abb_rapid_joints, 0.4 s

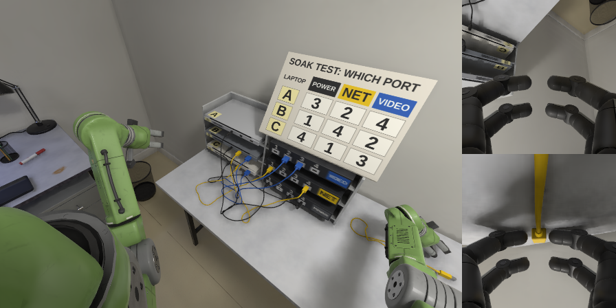R joints 11 45 10 22 -36 -60 2, 727 -481 816, 37 -70 -61, 88 47 0, 22, tips 18 -19 131, 18 19 130, -18 19 131, -18 -20 131. L joints 48 -13 79 74 60 -116 -69, 496 523 1109, 71 25 -66, -34 94 0, 16, tips 19 16 131, 18 -16 131, -18 -16 131, -18 16 131. Torso joints 680. Base. Head 25 41. Camera 108 37 1535, 68 32 -66, 42 -91 0
T_ROB_R: MoveAbsJ [11.1,44.8,9.5,21.9,-36.1,-59.8,2.1], vmax, fine, tool0;
T_ROB_R: g_MoveTo 21.9;
T_ROB_R: Set_thumb [18.4,-19.4,130.6];
T_ROB_R: Set_index [18.4,18.5,130.3];
T_ROB_R: Set_middle [-18.4,19.2,130.7];
T_ROB_R: Set_ring [-18.4,-19.6,131.2];
T_ROB_L: MoveAbsJ [47.8,-13.1,78.7,74.5,59.8,-116.4,-68.6], vmax, fine, tool0;
T_ROB_L: g_MoveTo 16.2;
T_ROB_L: Set_thumb [18.8,16.1,130.8];
T_ROB_L: Set_index [18.4,-16.0,130.8];
T_ROB_L: Set_middle [-18.4,-15.5,130.5];
T_ROB_L: Set_ring [-18.4,15.8,130.8];
Set_torso [680.3];
Set_base [0.0,0.0,0.0];
Set_head [24.9,41.3];

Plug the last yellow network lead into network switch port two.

T_ROB_R: MoveAbsJ [11.0,46.0,8.0,21.3,-36.7,-59.4,3.1], vmax, fine, tool0;
T_ROB_R: g_MoveTo 13.3;
T_ROB_R: Set_thumb [18.4,-15.4,130.5];
T_ROB_R: Set_index [18.4,13.4,130.3];
T_ROB_R: Set_middle [-18.4,13.9,130.7];
T_ROB_R: Set_ring [-18.4,-13.7,130.2];
T_ROB_L: MoveAbsJ [47.6,-12.9,78.7,74.3,59.6,-116.4,-68.5], vmax, fine, tool0;
T_ROB_L: g_MoveTo 16.0;
T_ROB_L: Set_thumb [18.8,16.6,130.8];
T_ROB_L: Set_index [18.4,-16.3,130.8];
T_ROB_L: Set_middle [-18.4,-15.3,130.2];
T_ROB_L: Set_ring [-18.4,15.0,130.5];
Set_head [24.8,41.3];
